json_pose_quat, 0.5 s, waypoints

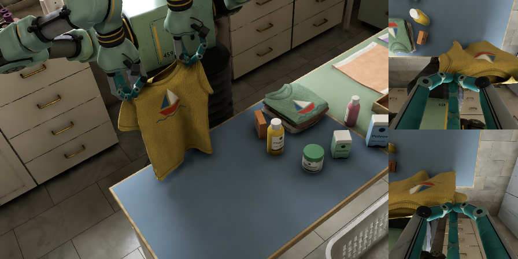R 388 -246 1134, 2 1 -100, -35 -94 -1, 2, tips 0 -9 145, 6 4 145, -8 5 145. L 361 -67 1147, 1 0 -100, 62 -79 1, 1, tips 0 9 145, 8 -4 144, -7 -4 145. Base. Camera 1143 -354 1704, -68 23 -70, 43 89 -12
{"right": {"position": [0.388, -0.246, 1.134], "rotation": [0.005, -0.984, 0.179, -0.008], "gripper": 0.002, "thumb": [0.000, -0.009, 0.145], "index": [0.006, 0.004, 0.145], "middle": [-0.008, 0.005, 0.145]}, "left": {"position": [0.361, -0.067, 1.147], "rotation": [0.001, 0.945, 0.327, 0.007], "gripper": 0.001, "thumb": [0.000, 0.009, 0.145], "index": [0.008, -0.004, 0.144], "middle": [-0.007, -0.004, 0.145]}, "base": [0.000, 0.000, 0.000]}

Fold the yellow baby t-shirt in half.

{"right": {"position": [0.371, -0.251, 1.145], "rotation": [0.001, -0.983, 0.184, -0.005], "gripper": 0.013, "thumb": [0.000, 0.009, 0.134], "index": [-0.016, -0.009, 0.127], "middle": [0.014, -0.008, 0.128]}, "left": {"position": [0.344, -0.072, 1.157], "rotation": [0.000, 0.945, 0.328, 0.006], "gripper": 0.012, "thumb": [0.000, -0.009, 0.134], "index": [-0.014, 0.008, 0.129], "middle": [0.016, 0.009, 0.127]}}
